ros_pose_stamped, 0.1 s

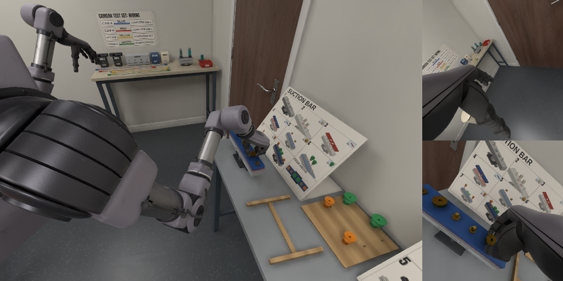R 552 -364 105, 1 2 -100, 65 -76 -1, 19, tips 14 29 124, 22 63 126, 5 62 124, -12 42 56, -28 39 52. L 592 426 346, 0 0 -100, -100 0 0, 96, tips 15 12 123, 26 -105 124, 5 -106 125, -16 -106 122, -40 -102 103. Base. Camera -51 -409 623, 74 27 -62, 35 -94 1
right_pose: {position: {x: 0.5516, y: -0.3644, z: 0.1047}, orientation: {x: -0.937, y: -0.348, z: -0.006, w: 0.008}}
right_gripper: {position: 0.0187}
right_thumb: {thumb_x: 0.0141, thumb_y: 0.0290, thumb_z: 0.1239}
right_index: {index_x: 0.0219, index_y: 0.0632, index_z: 0.1257}
right_middle: {middle_x: 0.0050, middle_y: 0.0621, middle_z: 0.1244}
right_ring: {ring_x: -0.0117, ring_y: 0.0421, ring_z: 0.0563}
right_little: {little_x: -0.0276, little_y: 0.0394, little_z: 0.0518}
left_pose: {position: {x: 0.5924, y: 0.4258, z: 0.3461}, orientation: {x: -0.707, y: 0.707, z: 0.000, w: 0.001}}
left_gripper: {position: 0.0960}
left_thumb: {thumb_x: 0.0150, thumb_y: 0.0120, thumb_z: 0.1231}
left_index: {index_x: 0.0259, index_y: -0.1054, index_z: 0.1244}
left_middle: {middle_x: 0.0050, middle_y: -0.1062, middle_z: 0.1253}
left_ring: {ring_x: -0.0161, ring_y: -0.1063, ring_z: 0.1217}
left_little: {little_x: -0.0397, little_y: -0.1020, little_z: 0.1032}
base: {forward: 0.0000, left: 0.0000, turn_left: 0.000}

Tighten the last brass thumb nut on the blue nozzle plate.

right_pose: {position: {x: 0.5523, y: -0.3655, z: 0.1047}, orientation: {x: -0.984, y: -0.176, z: 0.001, w: 0.001}}
right_gripper: {position: 0.0038}
right_thumb: {thumb_x: 0.0168, thumb_y: 0.0411, thumb_z: 0.1210}
right_index: {index_x: 0.0209, index_y: 0.0559, index_z: 0.1235}
right_middle: {middle_x: 0.0050, middle_y: 0.0585, middle_z: 0.1229}
right_ring: {ring_x: -0.0116, ring_y: 0.0428, ring_z: 0.0557}
right_little: {little_x: -0.0274, little_y: 0.0397, little_z: 0.0514}
left_pose: {position: {x: 0.5925, y: 0.4252, z: 0.3460}, orientation: {x: -0.707, y: 0.707, z: 0.000, w: 0.000}}
